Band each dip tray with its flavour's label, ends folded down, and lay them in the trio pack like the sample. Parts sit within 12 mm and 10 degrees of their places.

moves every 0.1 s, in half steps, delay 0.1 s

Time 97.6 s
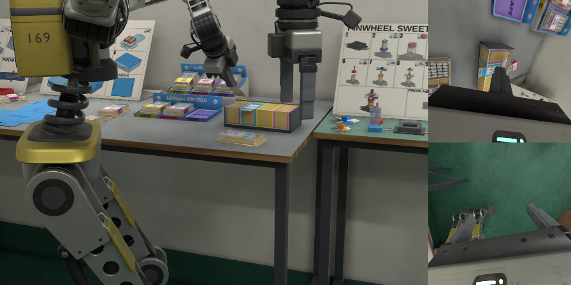C517 R531556482499600500514500401110e466486454 L510575648529579554535438571000e476506684

L521446447511506494500e546446440
L523480419511506494500e570448403
L523510403509506496500e579468380
L518536401509506496500e576504379
L513552405507504495500e565520379
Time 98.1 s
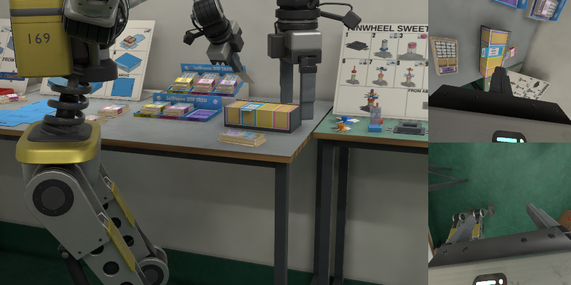C517 R531556482499600500514500401110e466486454 L515566632535573558536432564000e488494665

L511556421507504495500e547520388
L509554439507506495500e534526408
L504546464505506496500
L501534485503504497500
L499518496
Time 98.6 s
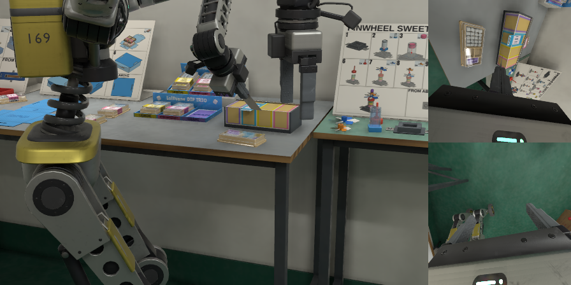C517 R531556482500600500514500401110e466486454 L517579613541567562535426557000e500501639

hold
L500500500500500500500
hold
L500504500
L497520499
L497540497
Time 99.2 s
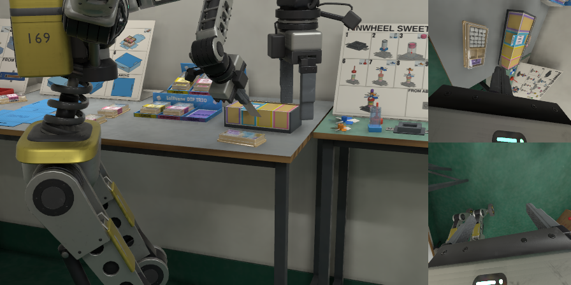C517 R531556482499600500514500401110e466486454 L517582613541566562535425556000e501503637

L493548494
L492548490
L488544485
L487540482
L490534485
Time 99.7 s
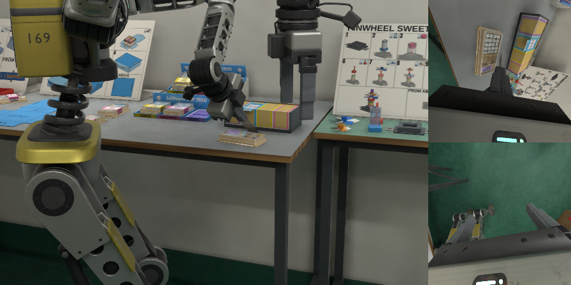C517 R531556482499600500514500401110e466486454 L515594611541566562535425556000e502512632

L493530488
L494526489
L493522492
L497512497
hold
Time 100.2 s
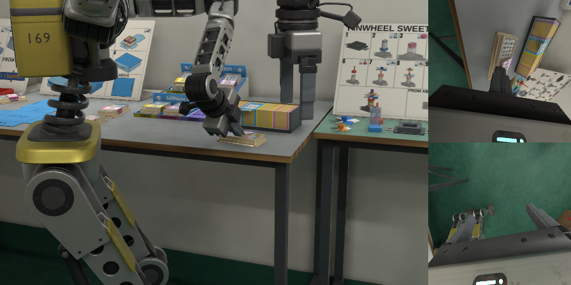C517 R531556482499600500514500401110e466486454 L513601607541566562535425556000e503519627

L500502500
hold
L500500500
hold
hold
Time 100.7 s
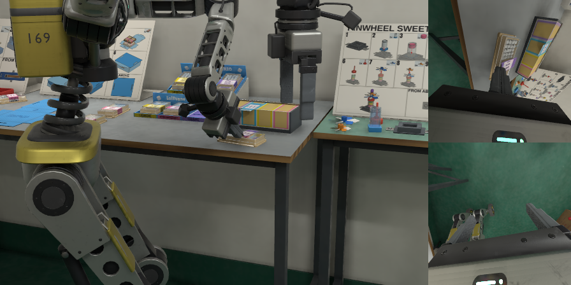C517 R531556482499600500514500401110e466486454 L513602607541566562535425556000e503519627

L501500497
L503502497
hold
L500500500500500500514
L500500500500500500512
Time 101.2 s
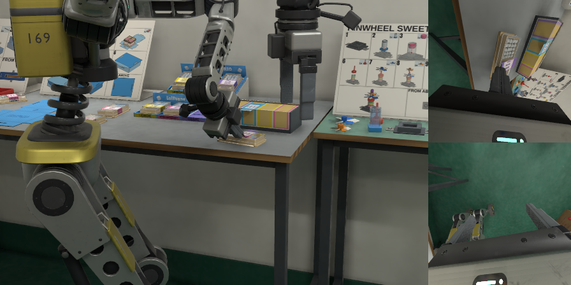C517 R531556482499600500514500401110e466486454 L513602607541567562535425556000e503520627

hold
hold
L495494493
L490482485
L489476483495500504500
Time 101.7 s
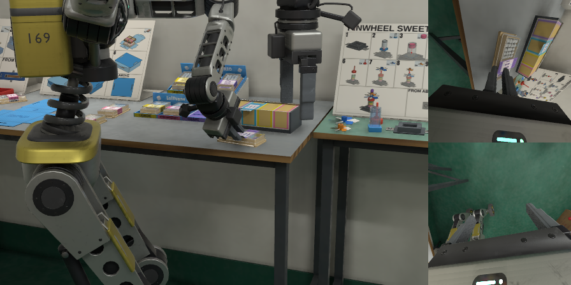C517 R531556482499600500514500401110e466486454 L513602607541566562535425556012e503519626

L495476491485498510500
L501482508471498520504
L509486518459498526500
L514492527450498532500
L517498534443498536500
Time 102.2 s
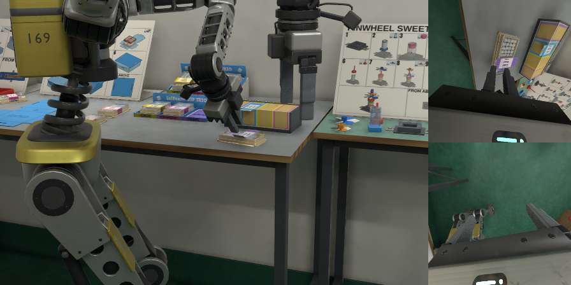C517 R531556482499600500514500401110e466486454 L512596606531582548543443570016e501513641

L519504533444498534500
L519510527453500528500
L514514520465500522500
L510512515478500515500
L505508509488500509500
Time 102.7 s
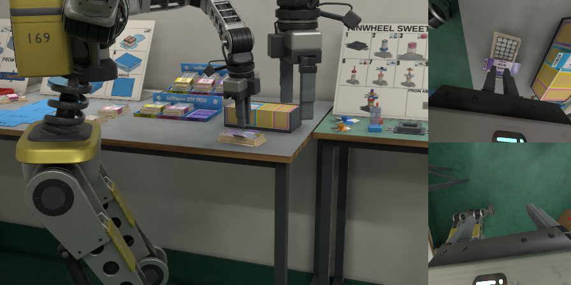C517 R531556482499600500514500401110e466486454 L517598613504600506552493585016e488515671

hold
hold
L500500500500500500500
hold
hold
L501514502
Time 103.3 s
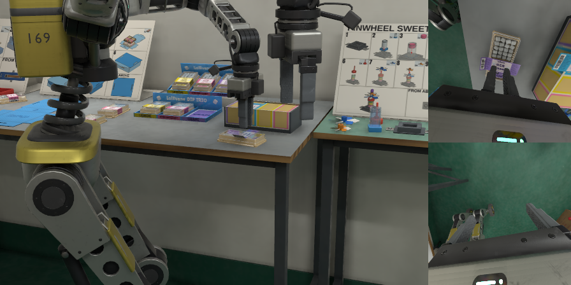C517 R531556482499600500514500401110e466486454 L517599614500600500552500585016e487516674

L501528502
L500530500
L499524498500502500500e505506496
hold
hold
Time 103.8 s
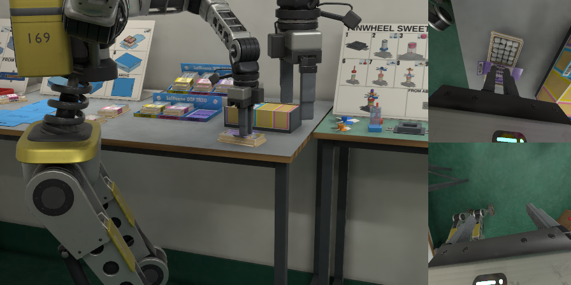C517 R531556482500600500514500401110e466486454 L517604614500600500553500585016e487519673

L500494500
L498486501500500500540
L500486500499500498540
L500492500500500500540
L500498500500500500526
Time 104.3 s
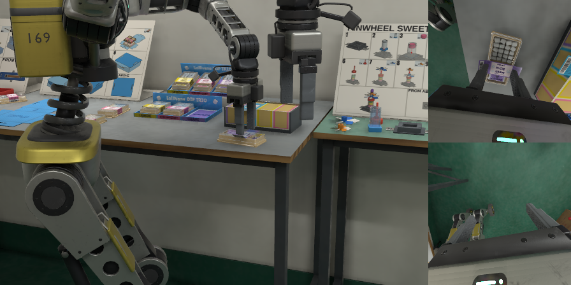C517 R531556482499600500514500401110e466486454 L517602614500600500553500585056e487517673

hold
hold
L500502500
L501510502
L501518502
L503522501
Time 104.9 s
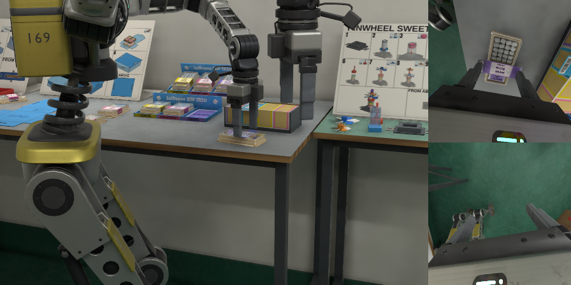C517 R531556482499600500514500401110e466486454 L517603615500600500553500585074e487518673

L503520501
L501512502
hold
hold
L500500500500500500491
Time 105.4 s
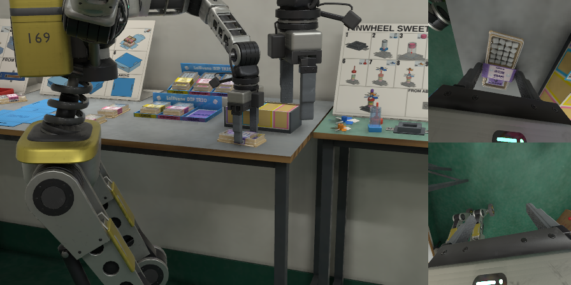C517 R531556482499600500514500401110e466486454 L518607615500600500553500585074e487520673

hold
hold
hold
L496500501500500500505
L482500509
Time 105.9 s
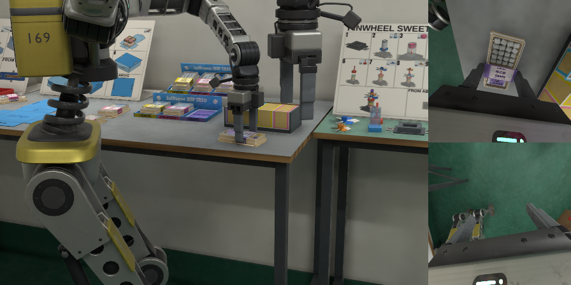C517 R531556482499600500514500401110e466486454 L518607615500600500553500585065e487520673

L468500518
L467500519500498500500
L473498512
L485498506
hold
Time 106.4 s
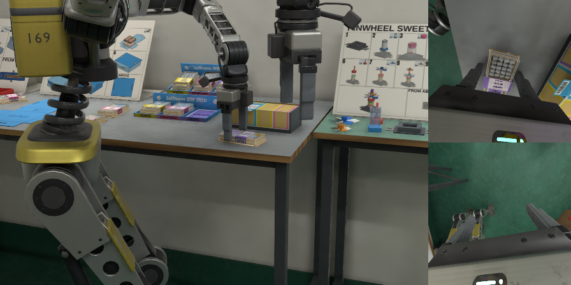C517 R531556482499600500514500401110e466486454 L510607619500600500552500585070e484520677

hold
L500500500
L500500500500500500483
hold
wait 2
L500496500500500500496
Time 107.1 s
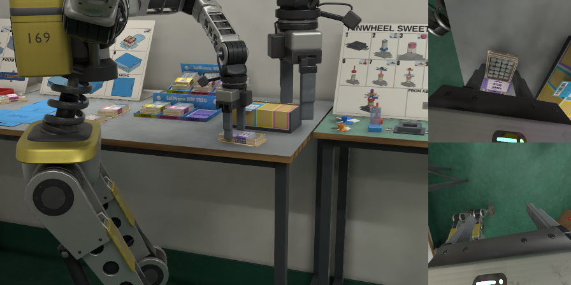C517 R531556482499600500514500401110e466486454 L510607619500600500552500585056e483519678

L500476500
L502452499500502500500
L501438504500512500500e490460508
L497432514500526500500
L485428540501542502500
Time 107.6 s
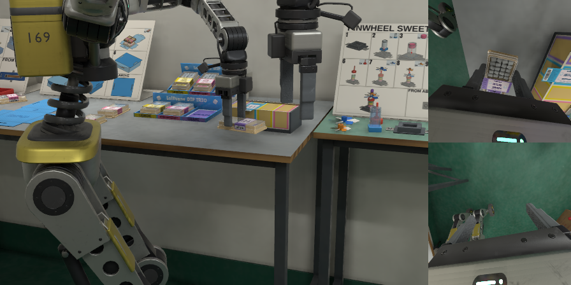C517 R531556482500600500514500401110e466486454 L510596619501600500557500582056e482514679

L475430565501552502500
L472442583500550500500
L470456597500546500500
L468468608501544502500
L468476615501542502500
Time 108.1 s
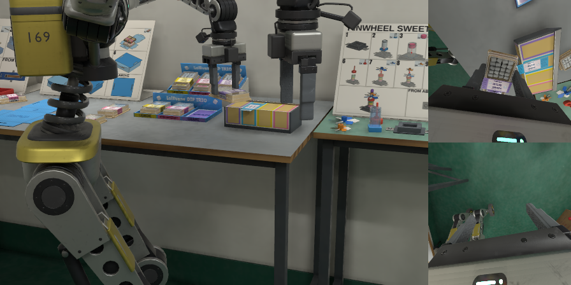C517 R531556482499600500514500401110e467486454 L504580640501600500587500549056e462508693

L468482615501540502500
L468490613503540501500
L471498609503544501500
L473508609502546499500
L473524604500548500500
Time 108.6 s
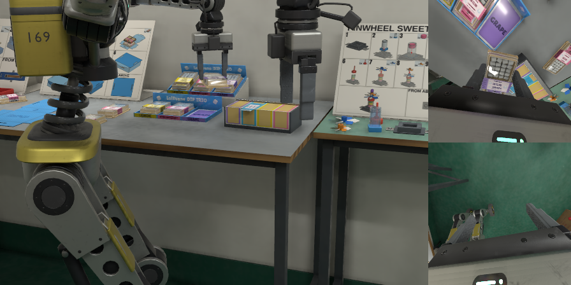C517 R531556482499600500514500401110e467486454 L495577670500600500599500512056e433515702

L472540596501552502500
L477548575503550501500e463522497
L484550555502544499500
L491540533502532499500
L496528517502520499500
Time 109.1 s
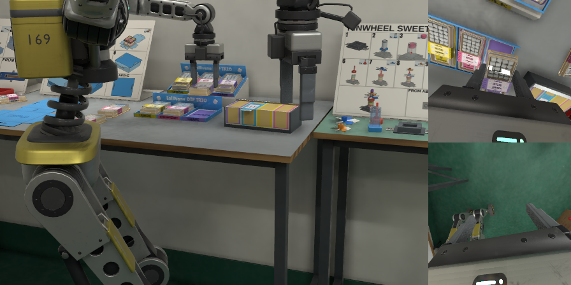C517 R531556482499600500514500401110e466487454 L489588690500600500595500469056e419521701

L498514507500510500500
hold
hold
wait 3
L502500499
hold
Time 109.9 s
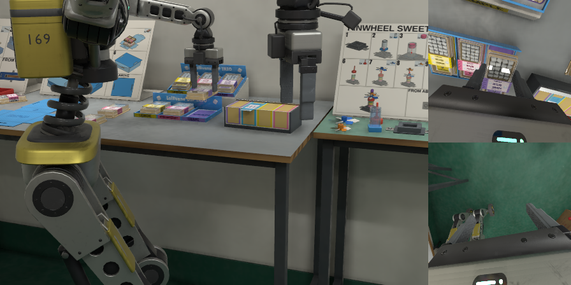C517 R531556482499600500514500401110e466486454 L489591692500600500593500463056e419521701

hold
hold
L499516496
L498532494
L499540498
L501540502
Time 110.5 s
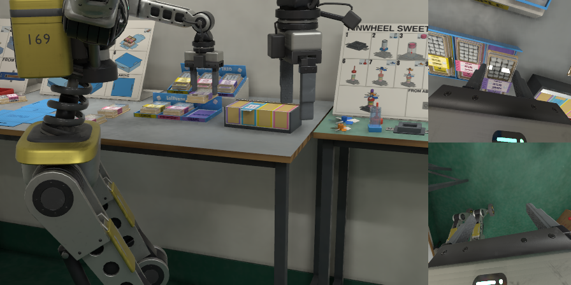C517 R531556482499600500514500401110e466486454 L489594691500600500593500463056e420521701

L501538504
L499534503
L498530501
L498524501
L497514499
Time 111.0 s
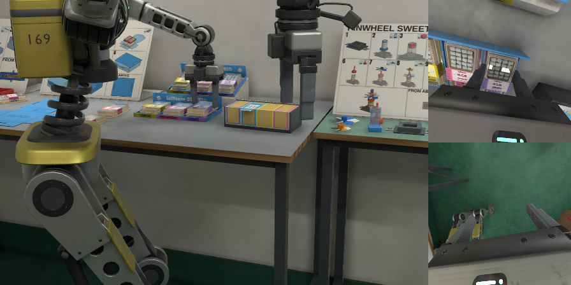C517 R531556482499600500514500401110e466486454 L489603692500600500593500463056e423521702

hold
hold
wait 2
L500500500500500500514
L500500500500500500510
hold
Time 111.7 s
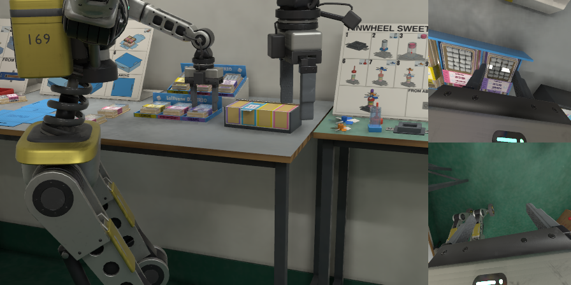C517 R531556482499600500514500401110e466486454 L489606692500600500593500463060e423521702

hold
L500496500
L500476500
L498454501500500500534
L493440503
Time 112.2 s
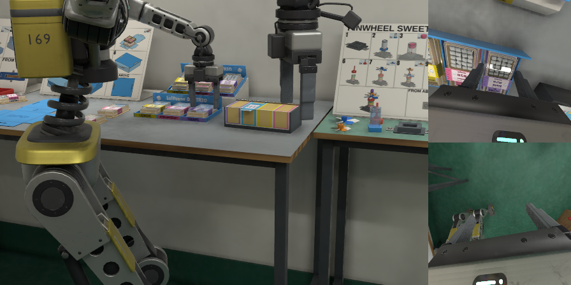C517 R531556482499600500514500401110e466486454 L489604692500600500593500463066e422521702

L484436504
L471426507
L457416512
L455420517e448518486
L460432517e461520487
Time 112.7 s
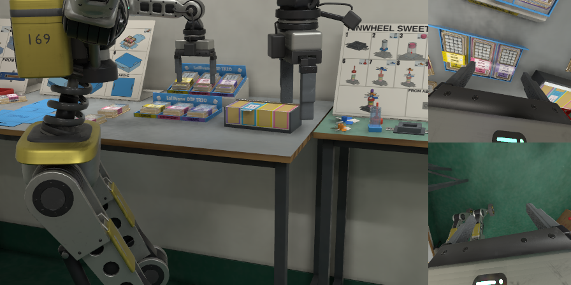C517 R531556482499600500514500401110e466486454 L481582694500600500593500463100e411523700

L471450515
L480466510
L491482505
hold
L500500500
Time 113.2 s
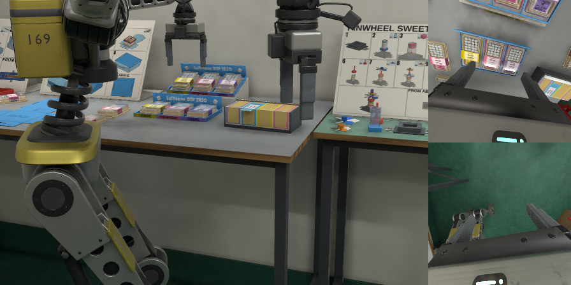C517 R531556482499600500514500401110e466486454 L475572697500600500593500463100e404526697

hold
hold
hold
hold
hold
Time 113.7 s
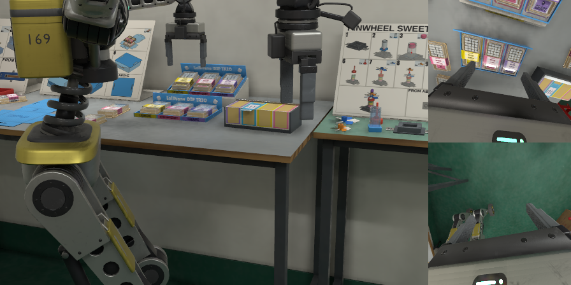C517 R531556482499600500514500401110e466486454 L475572697500600500593500463100e404526698

hold
hold
hold
hold
hold
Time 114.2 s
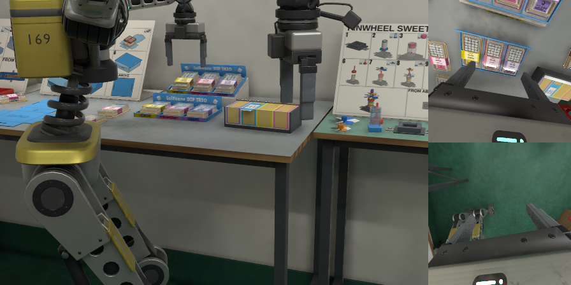C517 R531556482499600500514500401110e466486454 L475572697500600500593500463100e404526698

done
